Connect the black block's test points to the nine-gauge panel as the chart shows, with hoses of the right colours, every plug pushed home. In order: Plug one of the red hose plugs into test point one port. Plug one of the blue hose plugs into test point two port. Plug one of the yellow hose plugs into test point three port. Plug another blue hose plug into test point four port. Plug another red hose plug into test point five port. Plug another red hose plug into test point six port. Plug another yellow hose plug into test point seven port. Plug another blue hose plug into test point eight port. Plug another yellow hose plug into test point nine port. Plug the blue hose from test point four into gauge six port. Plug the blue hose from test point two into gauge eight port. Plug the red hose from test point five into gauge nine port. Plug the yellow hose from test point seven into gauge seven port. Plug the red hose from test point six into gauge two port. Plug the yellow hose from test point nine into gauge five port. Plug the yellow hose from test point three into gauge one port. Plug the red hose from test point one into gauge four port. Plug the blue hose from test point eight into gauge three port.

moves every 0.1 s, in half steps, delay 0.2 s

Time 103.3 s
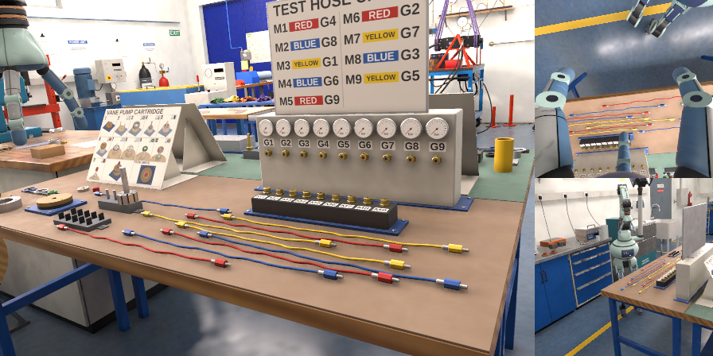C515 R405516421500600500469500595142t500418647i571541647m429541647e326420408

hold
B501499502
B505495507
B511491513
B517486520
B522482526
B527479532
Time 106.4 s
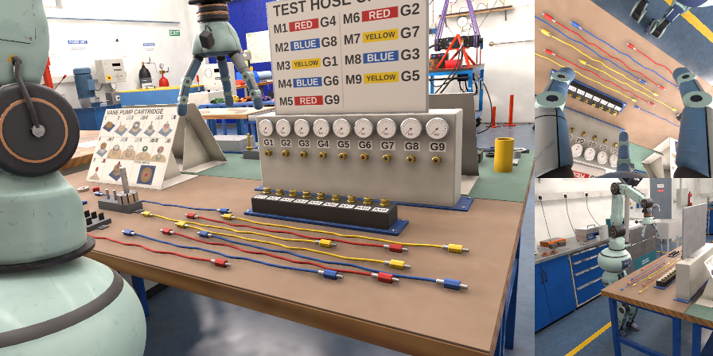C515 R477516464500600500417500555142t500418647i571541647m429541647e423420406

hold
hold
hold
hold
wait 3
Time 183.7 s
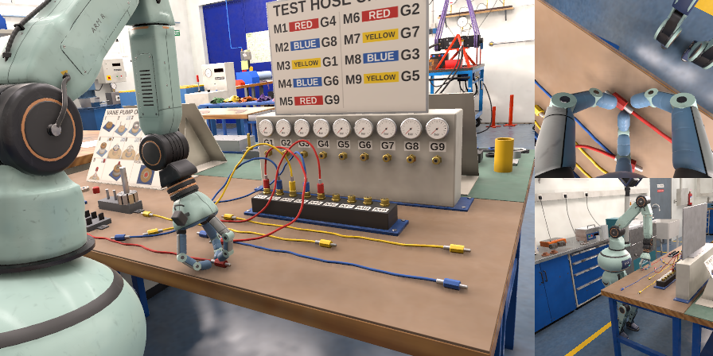C515 R467594451534591477424541550021t500481630i516510632m484509632e445450458

Ri496497500m504498500
Ri496497500m504498500
Ri496498500m500501500
Rt500497503i496498500
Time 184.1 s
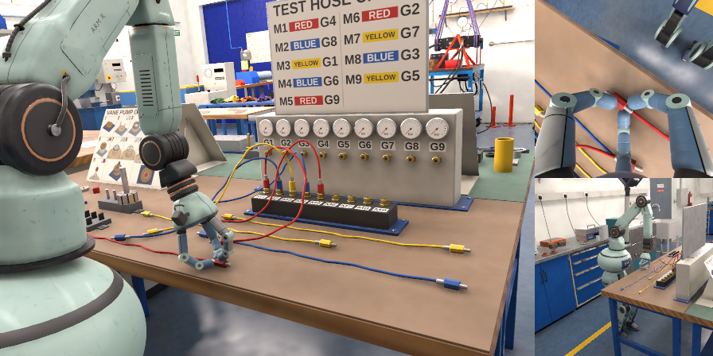C515 R467594451534591477424541551015t500481630i511506633m488507633e445450458

Rt500499502i498499498m504498498
Rt500502500i494497495m507496495
Rt500505500i491495493m510494494
R502506501m510495493
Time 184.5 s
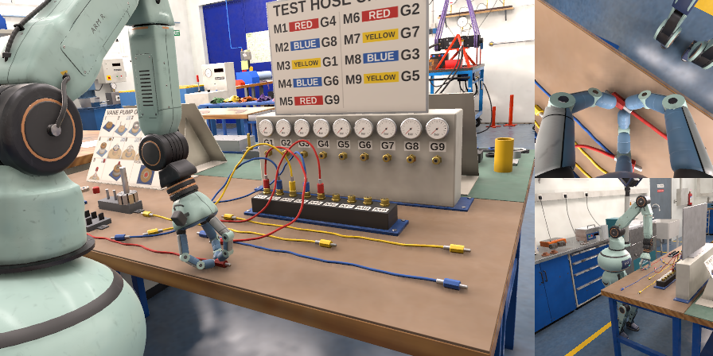C515 R466594451534591477424541550014t500479629i510505633m488507633e445450459

R502496501
R502482501
R500470500
R500462500
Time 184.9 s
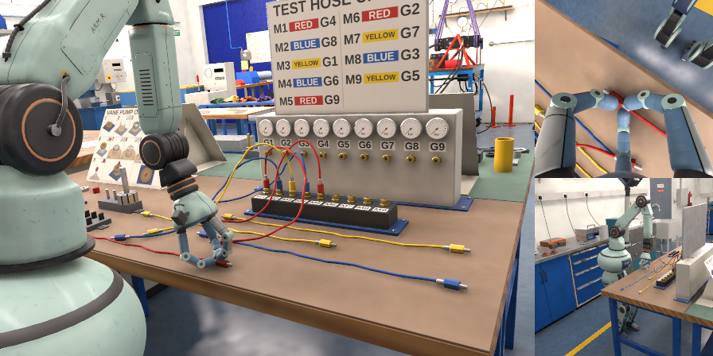C515 R467592451534591477424541551009t500483629i509503632m490505631e444448457

R500458500t500503499i490497493m510496494
R500460500
R500476500
Rt500503500i489496493
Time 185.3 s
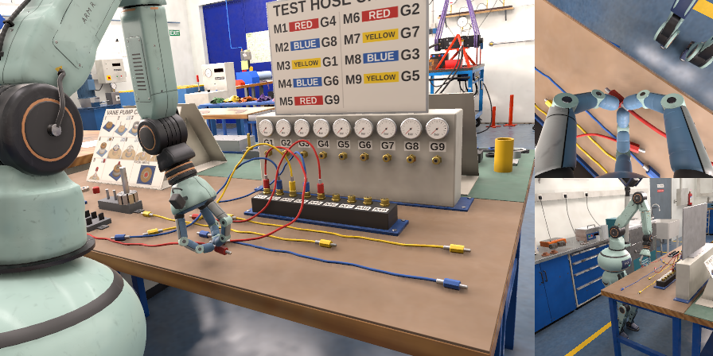C515 R467584451534591477424541551008t500485629i510503632m490504632e441441449

Rm510496494
hold
R500494500t500502500i488496492m511495493
R508470497498504499500t500502500
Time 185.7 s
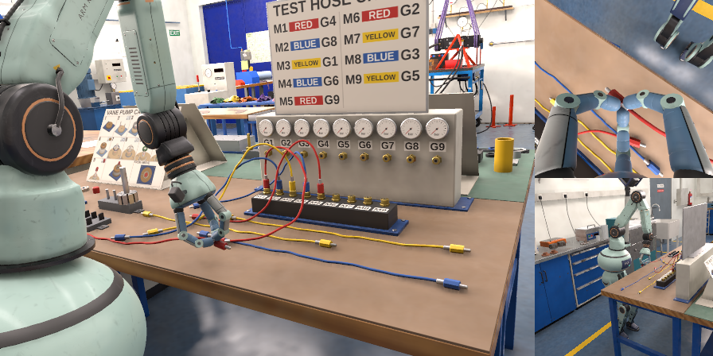C515 R467583451534591477424541551006t500486629i510503633m490504633e441440449

R518442491496508498500
R533422486493516501500t500502500
R544414485489524504500t500502501i487497492m512496493
R557420482487530509500
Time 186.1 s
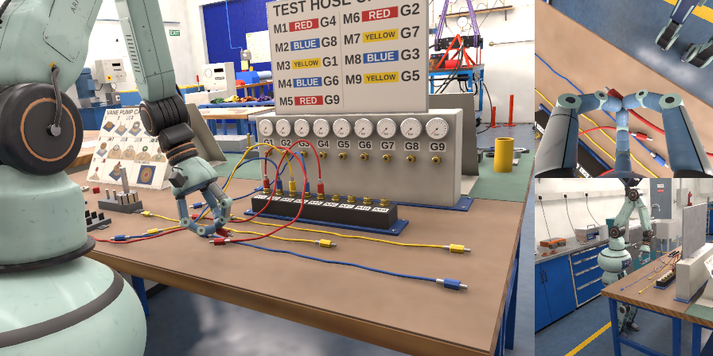C515 R471571449532591473427542554004t500488628i509501633m491502633e439433438

R569432479487532514500i487497492
R579452477490532517500t500502500m513496492
R586470476493532519500i486496491
R586482480499530522500
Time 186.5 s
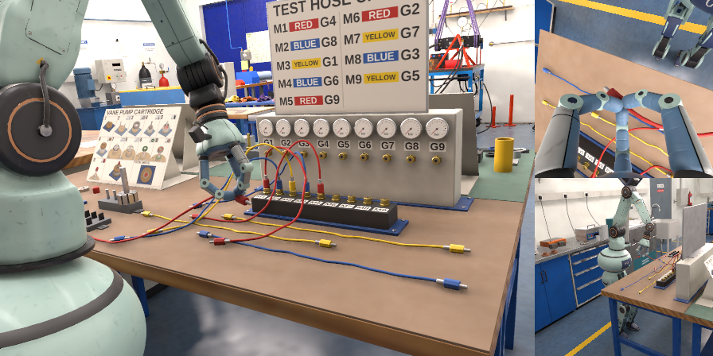C515 R484557444515590460437540567003t500490629i509501634m491502634e442430430

R582488489502526523500m513496491
R579492501507526523500t500502500
R574496512511524523500
R566498524514522522500i485496490
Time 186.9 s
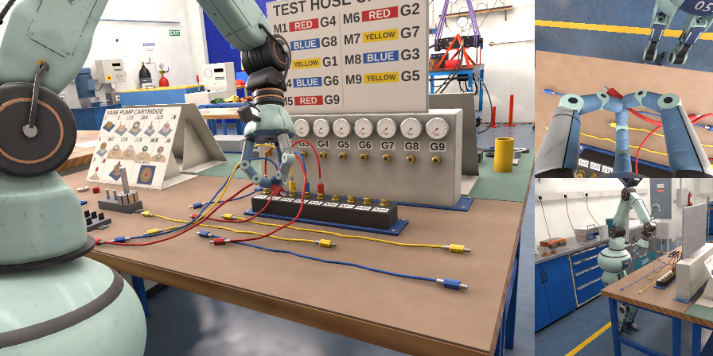C515 R502553442490592461447528580003t500490629i509500634m491502634e456436430

R557498535519522522500
R549498542523520522500
R541498545525518518500
R535498547528518515500
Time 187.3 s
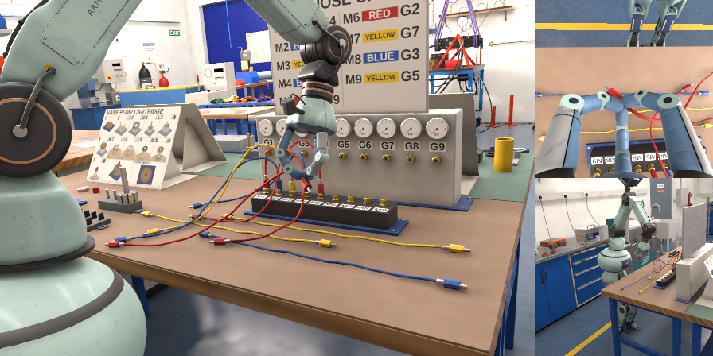C515 R514553450469592477458508590003t500490630i509500635m491502634e470445431

R530500549531518514500
R527502550532516512500
R526504549533516511500
R523502550536514508500
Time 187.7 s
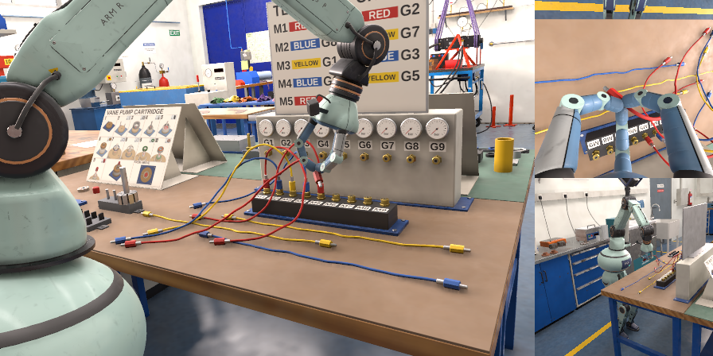C515 R521553461458591501470484594003t500490630i509500635m491502634e478452430

R524500548536514503500
R524502548535514501500
R523504550535514501500
R522504552537514497500
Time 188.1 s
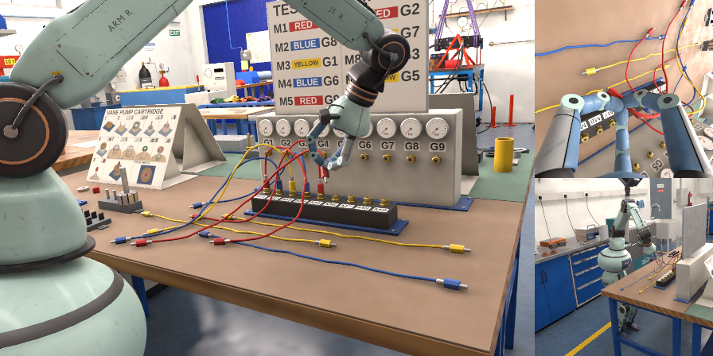C515 R526553473455585529480459589003t500490630i509500635m491502634e483457428

R522504552537512495500
R522504552536512493500
R522508552535514492500
R519514553534514489500
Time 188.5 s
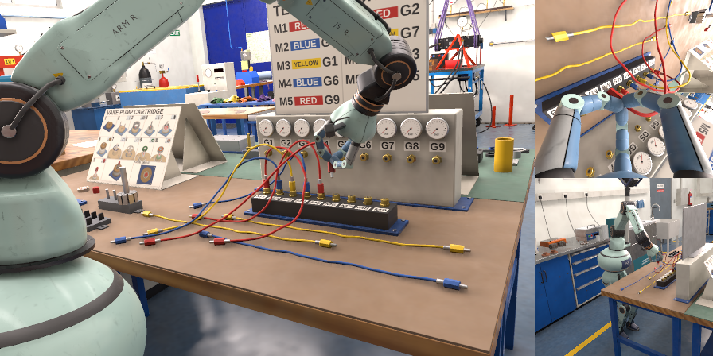C515 R531553485461575554485437577003t500490630i509500635m491502634e486460427

R513524552532512488500
R507534547528512487500
R501542540523510489500
R496548531514506493500
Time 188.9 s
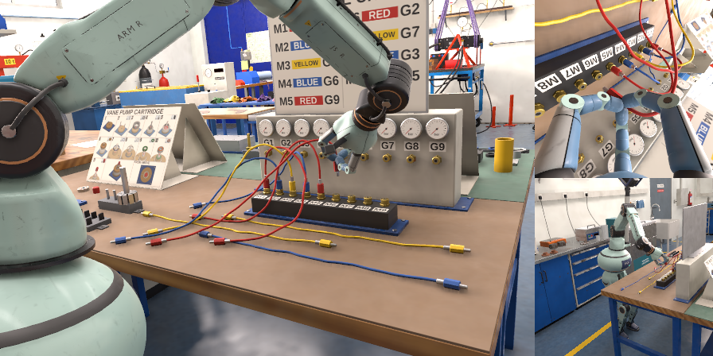C515 R535557497472562573486422561003t500490630i509500635m491502634e488464429

R494546523506504496500
R495528511
R497508503
hold
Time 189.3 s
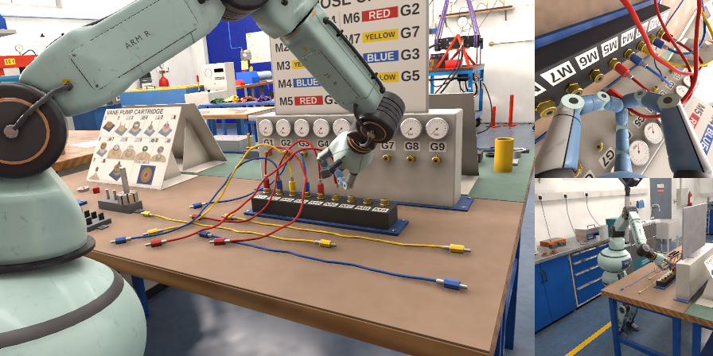C515 R535565502477558578485419556003t500490630i509500635m491502634e490469432

hold
hold
R498508499502500505500
R497514497502500510500
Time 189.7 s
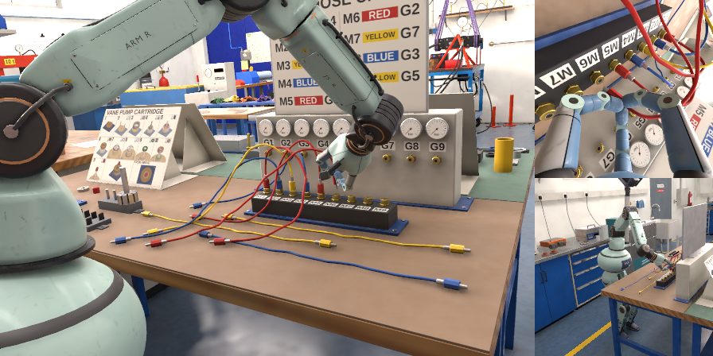C515 R535566502477558578485419556003t500490630i509500635m491502634e490469432

R499514497500500509500
R499510502499500506500
R498510504501500503500
R500508504
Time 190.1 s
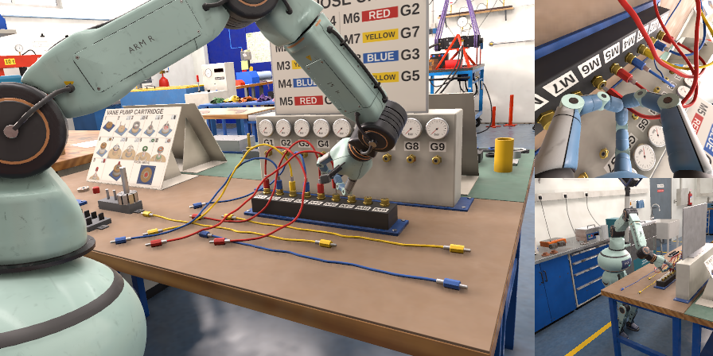C515 R534568502474556578490418556003t500490630i509500635m491502634e492472432

R501508503
R499508502
R499506502
hold
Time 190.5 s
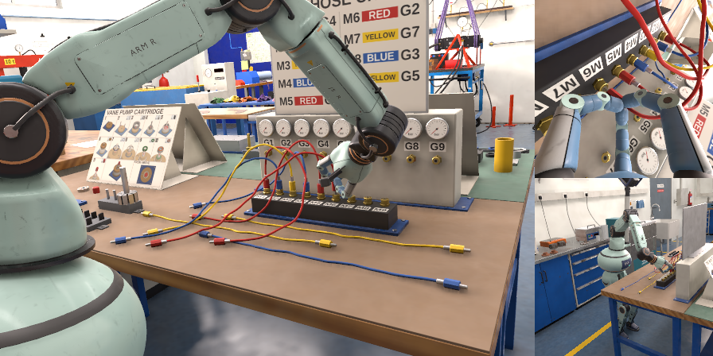C515 R534570502474556579490417555002t500490629i509500635m491502634e493474432

R500504500
hold
hold
R499510502
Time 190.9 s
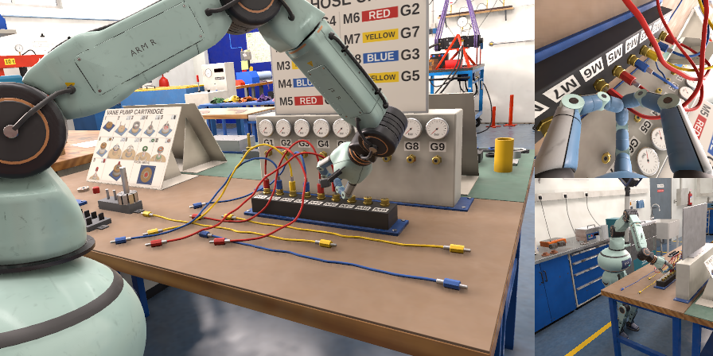C515 R534570502474556579489417555002t500491629i509501635m491502634e493474432

R499518502
R500520500
R498522499
R497524501t500501500m514494491
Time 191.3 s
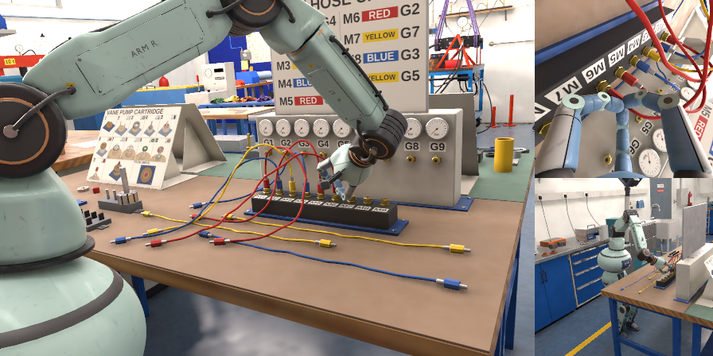C515 R535571502474556579489417555002t500491629i509502635m491504634e493475432

R499522502
R498522504
Rm514492490
R496510505
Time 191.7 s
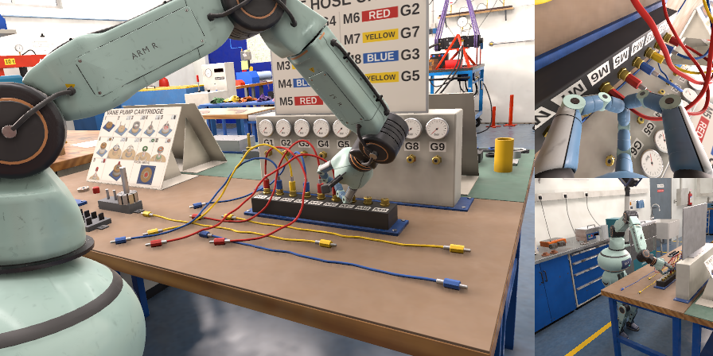C515 R535573502474555579489417555003t500492629i510504635m491505634e494476432

R496502505
R496502505
hold
hold
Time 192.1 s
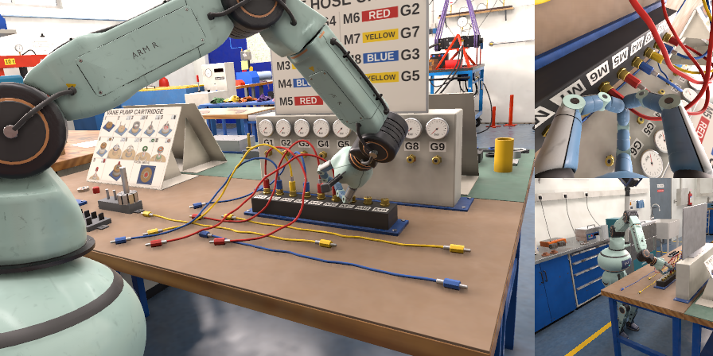C515 R535572502474556579489417555002t500491629i509502635m491503634e494475432

Ri487496491m512495492
Rt500497501i495500494m505499495
Rt500492503i504505497m496504498
Rt500491504i507507498m493506499
R499502502t500490504i507508499m493506499
Rt500491505m495504500
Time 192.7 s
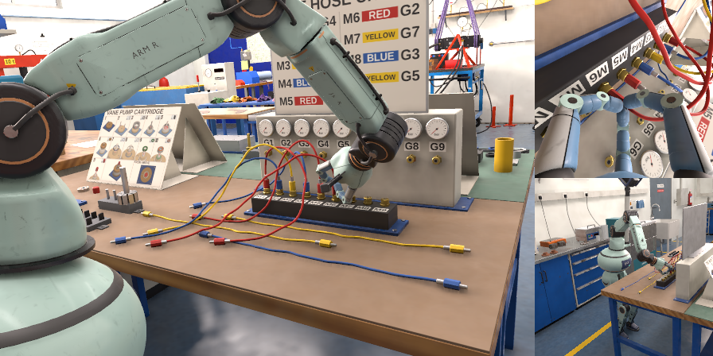C515 R534572502474556579489417555009t500488629i512505632m488506632e494476432

Rt500494503i502502500
Rt500496503
Rt500498502i499500500
hold
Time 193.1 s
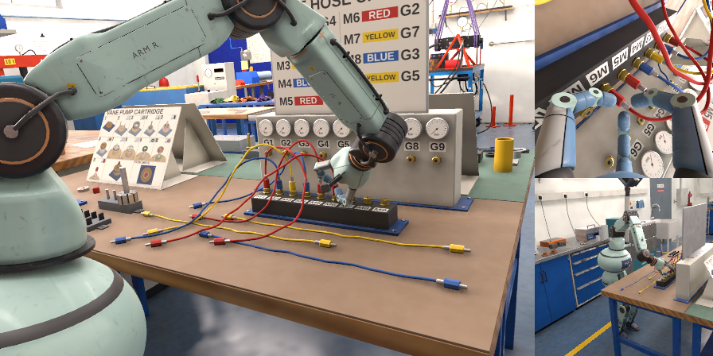C515 R534573502474556579490417555024t500478634i517510632m484510632e494476433

R501492489t500501500m501499500
R504478469
R505470452495496496500t500503499
R502472448485492489500t500503499
R497474454479488484500t500502499
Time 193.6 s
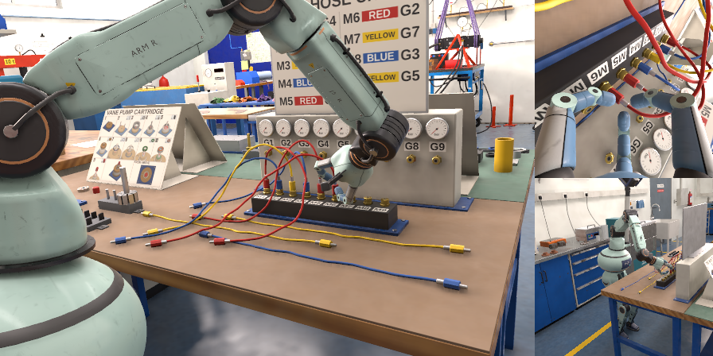C515 R535570498474556578489418556022t500479634i516510632m484509632e493471429

R491478463473486481500
R486484469473484478500
R482488472473484478500
R481490474473484478500
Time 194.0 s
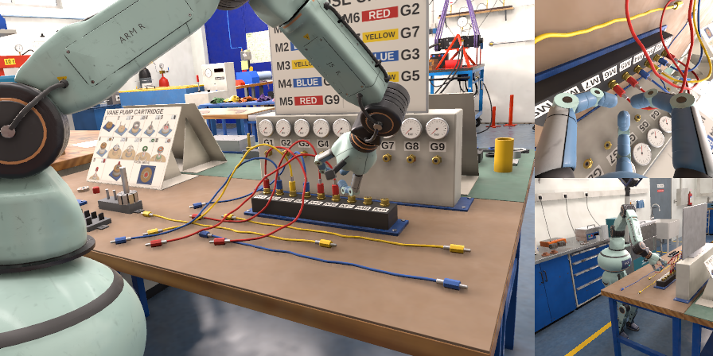C515 R534565488475571566474430566020t500481633i516510632m484509632e487461428

R481492478473484478500
R478496481470484479500
R475500482470484479500
R474500486473484478500
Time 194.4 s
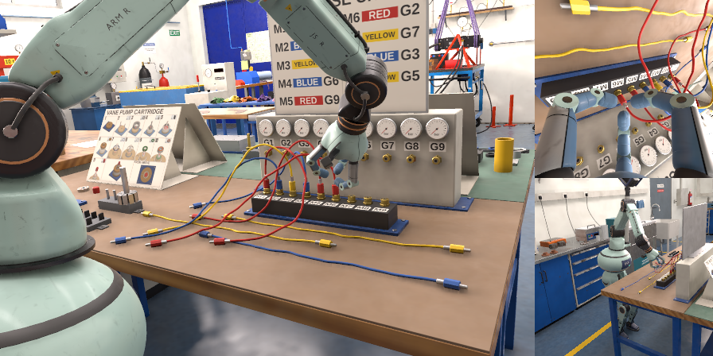C515 R530563482482586547456450574020t500481633i516510632m484509632e478452429

R473500487473484478500
R472502489473486478500
R471504491473486478500
R469506490473484478500
